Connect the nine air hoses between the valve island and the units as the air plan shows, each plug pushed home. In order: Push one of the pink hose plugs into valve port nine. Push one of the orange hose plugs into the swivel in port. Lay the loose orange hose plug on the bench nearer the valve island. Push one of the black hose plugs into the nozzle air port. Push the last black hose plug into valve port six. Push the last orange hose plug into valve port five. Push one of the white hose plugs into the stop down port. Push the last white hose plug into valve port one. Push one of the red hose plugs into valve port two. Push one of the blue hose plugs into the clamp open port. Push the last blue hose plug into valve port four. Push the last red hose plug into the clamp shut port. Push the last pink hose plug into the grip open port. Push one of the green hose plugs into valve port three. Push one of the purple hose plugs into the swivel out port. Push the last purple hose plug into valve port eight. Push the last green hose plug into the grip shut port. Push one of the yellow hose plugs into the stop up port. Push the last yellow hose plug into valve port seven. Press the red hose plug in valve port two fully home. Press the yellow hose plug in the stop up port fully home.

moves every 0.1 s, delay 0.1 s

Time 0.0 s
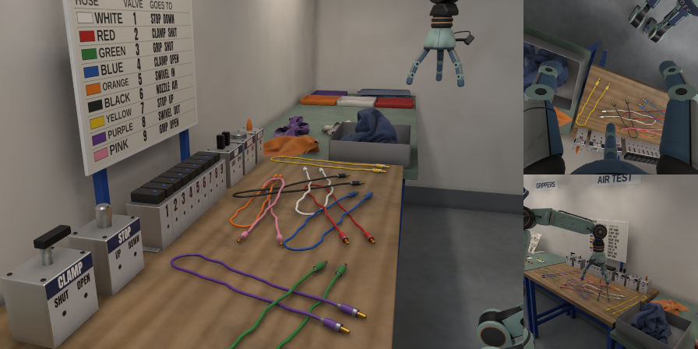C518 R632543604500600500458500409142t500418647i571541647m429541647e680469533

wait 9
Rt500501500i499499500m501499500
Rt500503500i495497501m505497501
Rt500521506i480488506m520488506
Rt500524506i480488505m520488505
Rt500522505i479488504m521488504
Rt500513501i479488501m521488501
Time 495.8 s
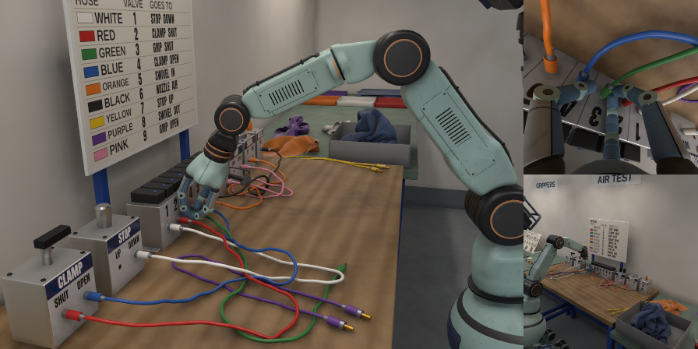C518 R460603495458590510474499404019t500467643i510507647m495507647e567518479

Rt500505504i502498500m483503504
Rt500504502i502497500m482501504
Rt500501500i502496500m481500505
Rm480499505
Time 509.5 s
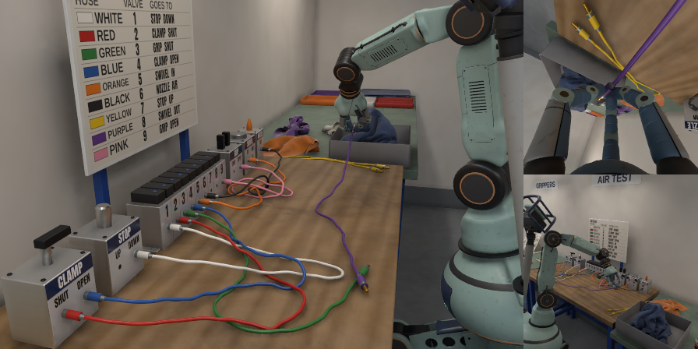C518 R572578615517580557404500528004t500483644i505505645m495504645e618501519

R510466524508499498500t500523486i471481472m530482471
R510466524508498498500t500518490i476484479m525484478
R509466524507498498500t500517491i477485480m524485479
R508466523507498498500i477485481m524485480
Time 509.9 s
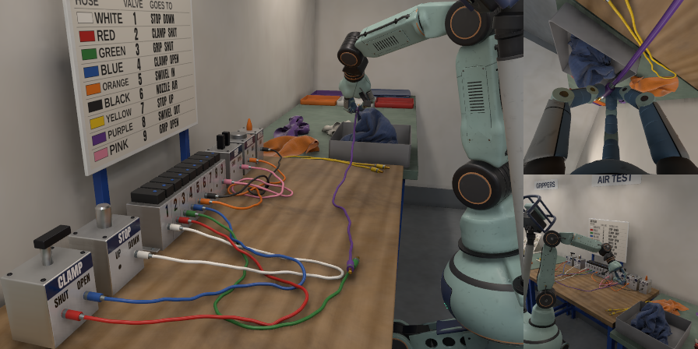C518 R576563625517574565403500526004t500482644i505505645m495504645e619501518

R504465518506497498500
R500465511504496499500
R499478504502497500500
R500492501
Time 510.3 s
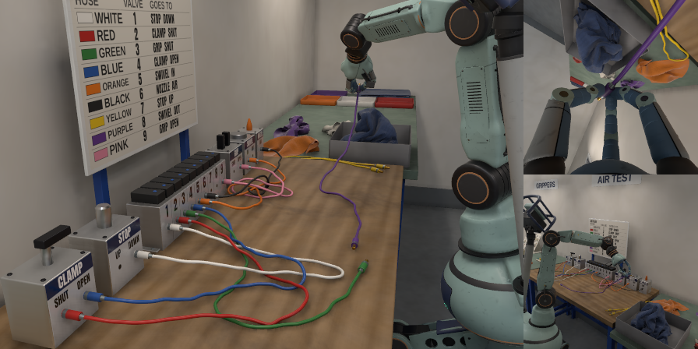C518 R577549631515570570402500521005t500482644i505505645m495504645e619501517

hold
hold
hold
hold
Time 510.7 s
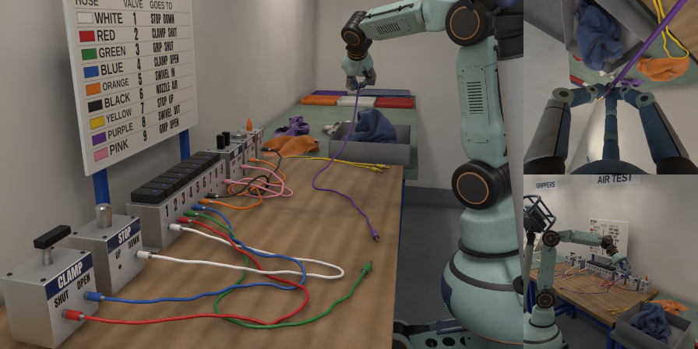C518 R577549631515569570402500521005t500482644i505505645m495504645e619501517

R499485504501497499500
R498469508502495499500
R497462508502494500500
R497464508502494500500
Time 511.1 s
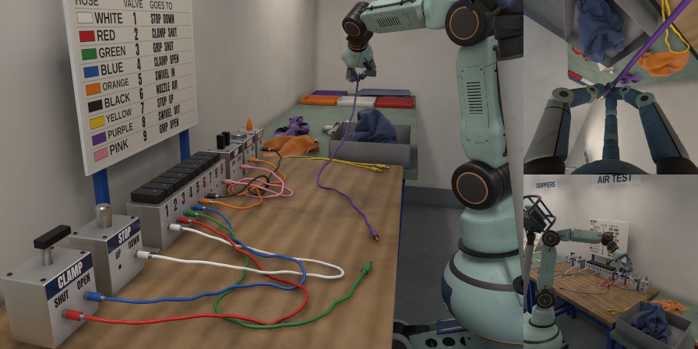C518 R576539633511568572401500515005t500482644i505505645m495504645e619501517

R498477505
R500492502501499500500
hold
hold
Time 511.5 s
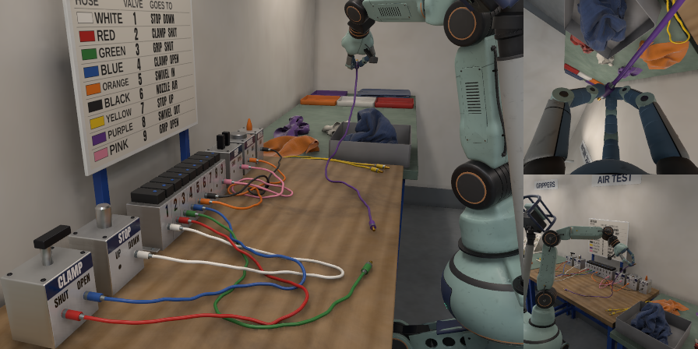C518 R576533635509567574401500512005t500482644i505505645m495504645e618501517

hold
R492501500
R484503499500499500500
R471507498499498500500
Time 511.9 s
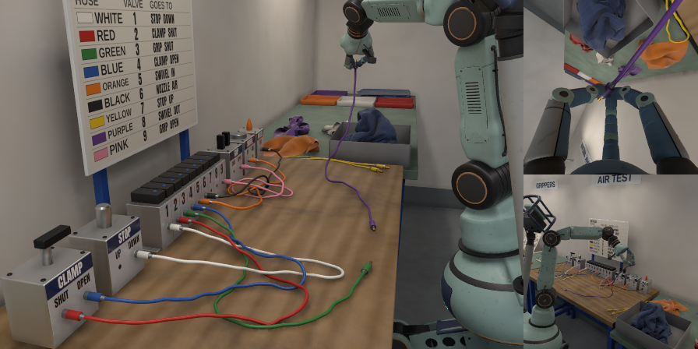C518 R572533634509567574401500512005t500482644i505505645m495504645e618501518

R461511497499495500500
R456517495497489500500
R458522492495483500500t500520489i474483477m527484476
R461525490494477500500t500523487i472482473m529482472
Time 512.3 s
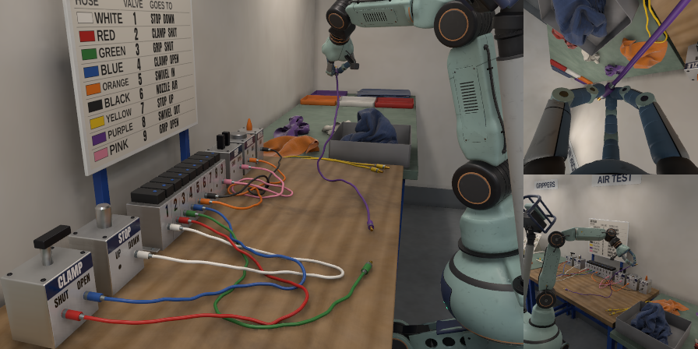C518 R557539633501569572400501501005t500482644i505505645m495504645e615502523

R463528489493474500500t500525485i469480469m532481468
R469528490493474499500
R473528491493475498500
R477528492494475498500
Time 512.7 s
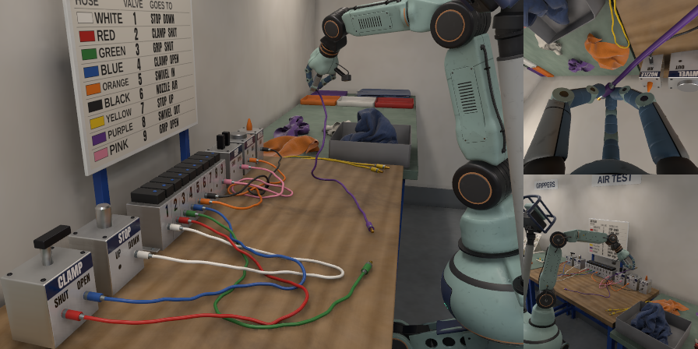C518 R540553627476577559408501461004t500483644i504505645m495504645e612503525

R478528492494475498500
R479529492494476497500
R479531493495476496500
R477536492495474496500
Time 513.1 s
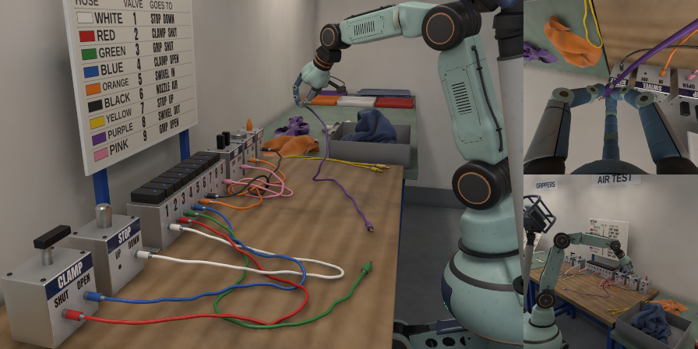C518 R530566623462583541428501431004t500483644i504505645m495504645e608505531

R475539492495474495500
R474542492496476495500
R473543492497478496500
R474543493498482496500
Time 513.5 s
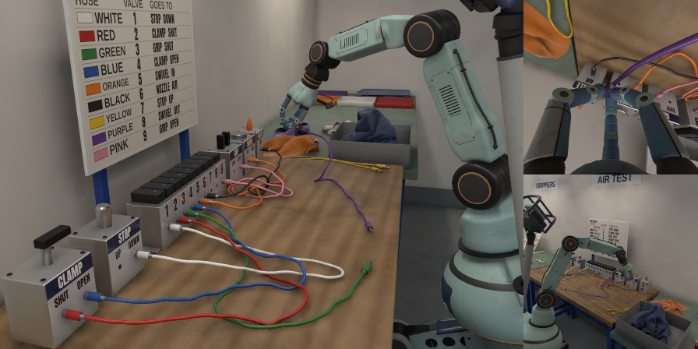C518 R518583619457588521457501410004t500483644i504505645m495504645e600510541

R474542494498487497500
R477539496499492499500
R480532497500496500500
R486522499500499500500
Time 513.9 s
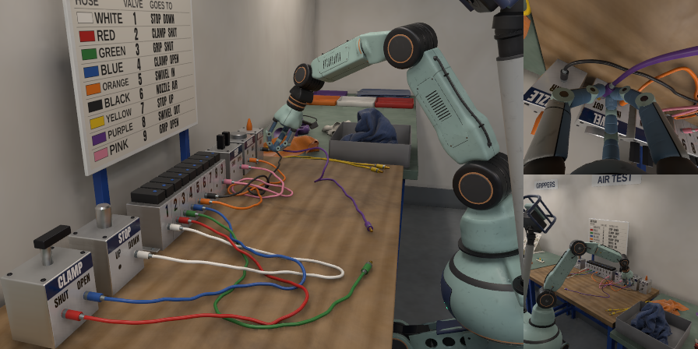C518 R508600617458590513470500405004t500483644i504505645m495504645e591517548

R491514499t500523487i472481472m530482471
R496507500t500517491i477485480m524485479
Rt500517492i478485481m524485480
hold
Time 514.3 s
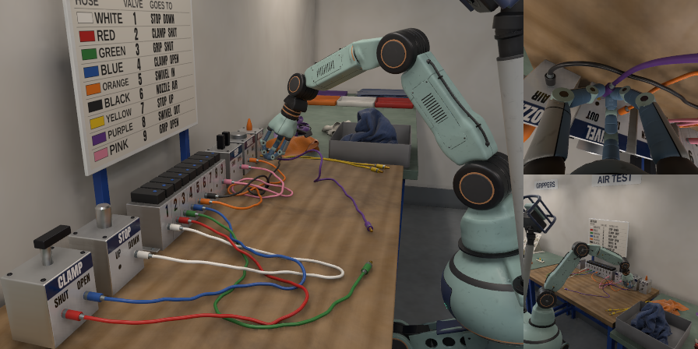C518 R506604617458590513470500405004t500482644i504505645m495504645e589519550

hold
Rt500518491
hold
hold
R500498501499498497500
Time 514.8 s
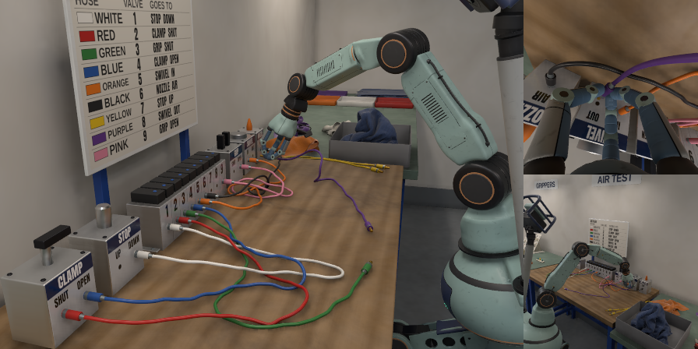C518 R506604617458590513470500405005t500482645i504504645m495504645e589519550

R500496503498496494500
R499495504497495492500
R499496503497496493500
R499497501498498496500
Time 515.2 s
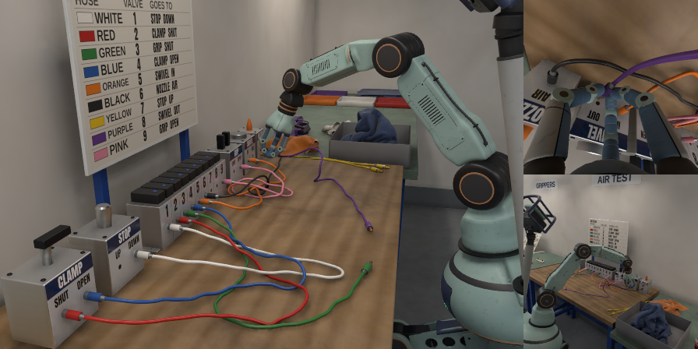C518 R506602618466594508476499403005t500482645i504504645m495503645e586523553

R500499500
hold
hold
hold
R496501499501499503500
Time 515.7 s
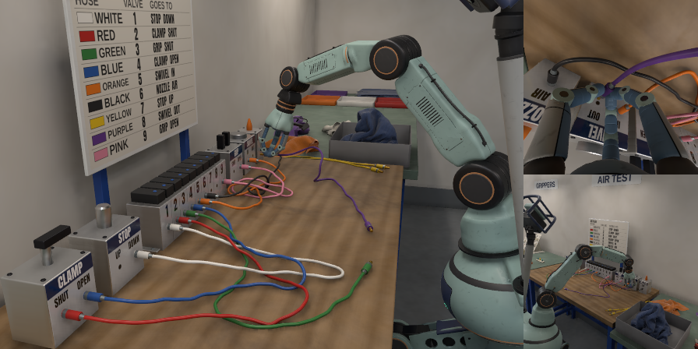C518 R506602618467594507476499403005t500482645i504504645m495503645e586523554

R492501497502500505500
R491501498502500504500
R492501499501500503500
R493502501
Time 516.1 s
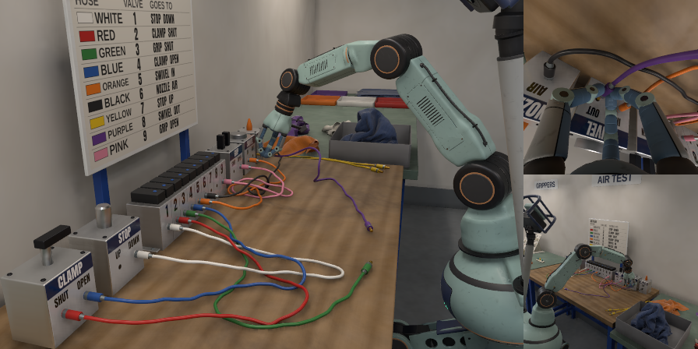C518 R502602617462592509477500403005t500482645i504504645m495503645e586523553

R495502500
R496502500
R496502500
R496501501
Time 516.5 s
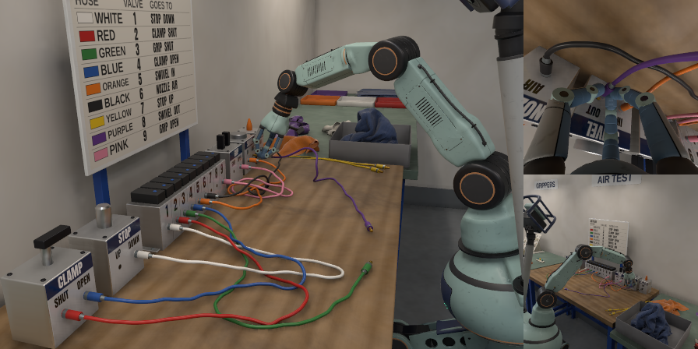C518 R500603617462592509477500403005t500482645i504504645m495503645e584524554

R496501501
hold
R499500500m524486480
hold
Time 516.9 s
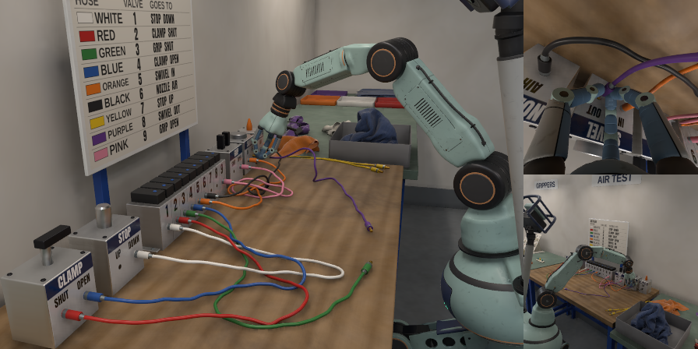C518 R499603617462592509477500403005t500482645i504504645m495503645e584525554

hold
R497500501
R495500501
R496500501t500521489i474483477m527484476
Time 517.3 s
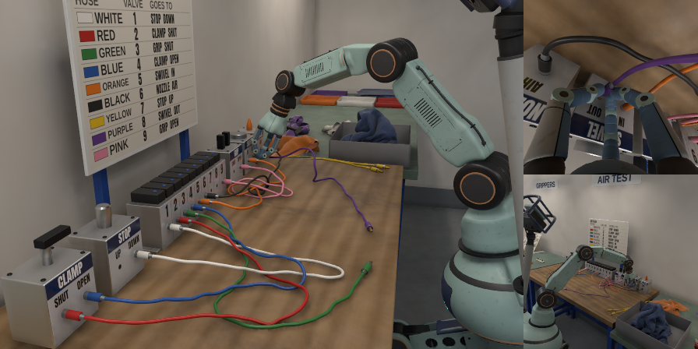C518 R499603618462592509477499403005t500482645i505504645m495503645e583525554

Rt500524486i472482473m529482472
Rt500526484i469480469m532481468
hold
hold
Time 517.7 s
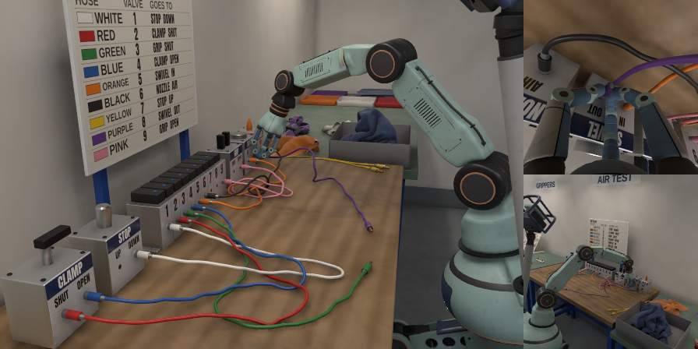C518 R498603618462592509476499403004t500483644i504505645m495504645e583525554

Rt500525485
R496500501
R494500502
R492500502
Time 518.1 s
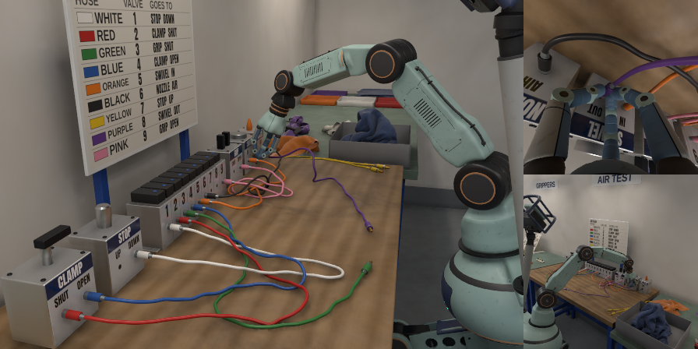C518 R498603618462592509476499403004t500483644i504505645m495504645e583526555

R493500502i469480469
R491500503
R490500503
hold
